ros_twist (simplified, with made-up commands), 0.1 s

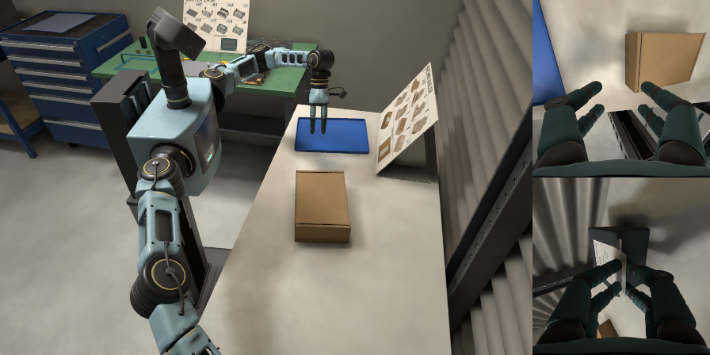R 534 -613 884, 71 35 -61, -55 -27 -79, 0, tips 18 -6 131, 19 6 130, -19 6 131, -19 -6 131. L 430 221 997, 1 -37 -93, 3 -93 37, 50, tips 19 34 132, 19 -33 131, -19 -33 131, -19 33 131. Base. Camera 437 -798 1687, -14 73 -67, 99 14 -6

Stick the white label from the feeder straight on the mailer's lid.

right_twist: {linear: {x: -0.023, y: -0.014, z: 0.044}, angular: {x: 0.00, y: 0.00, z: 0.00}}
right_gripper: {position: 0.000}
right_thumb: {thumb_x: 0.000, thumb_y: 0.000, thumb_z: 0.000}
right_index: {index_x: 0.000, index_y: 0.000, index_z: 0.000}
right_middle: {middle_x: 0.000, middle_y: 0.000, middle_z: 0.000}
right_ring: {ring_x: 0.000, ring_y: 0.000, ring_z: 0.000}
left_twist: {linear: {x: 0.000, y: 0.000, z: 0.000}, angular: {x: 0.00, y: 0.00, z: 0.00}}
left_gripper: {position: 0.050}
left_thumb: {thumb_x: 0.000, thumb_y: 0.000, thumb_z: 0.000}
left_index: {index_x: 0.000, index_y: 0.000, index_z: 0.000}
left_middle: {middle_x: 0.000, middle_y: 0.000, middle_z: 0.000}
left_ring: {ring_x: 0.000, ring_y: 0.000, ring_z: 0.000}
cmd_vel: {linear: {x: 0.000, y: 0.000}, angular: {z: 0.00}}
